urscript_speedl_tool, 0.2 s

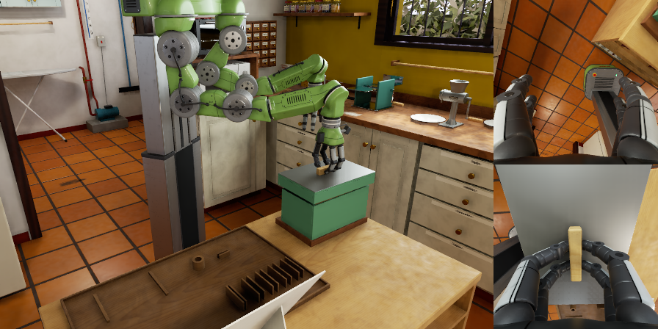R 271 504 1198, -1 100 0, 56 0 -83, 11, tips 18 -14 146, 18 13 146, -18 13 146, -18 -14 146. L 289 469 1631, 0 100 0, -40 0 -92, 126, tips 18 74 147, 18 -74 147, -18 -74 147, -18 74 147. Base. Camera 725, -1 38 93, 100 1 0

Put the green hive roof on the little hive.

speedl(in_tool([0.002, 0.000, 0.007, 0.00, 0.00, 0.00]), a=5) # right
rq_move(254) # right
set_thumb([0.000, 0.000, 0.000]) # right
set_index([0.000, 0.000, 0.000]) # right
set_middle([0.000, 0.000, 0.000]) # right
set_ring([0.000, 0.000, 0.000]) # right
speedl(in_tool([0.000, 0.000, 0.000, 0.00, 0.00, 0.00]), a=5) # left
rq_move(0) # left
set_thumb([0.000, 0.000, 0.000]) # left
set_index([0.000, 0.000, 0.000]) # left
set_middle([0.000, 0.000, 0.000]) # left
set_ring([0.000, 0.000, 0.000]) # left
set_base([0.000, 0.000, 0.00])
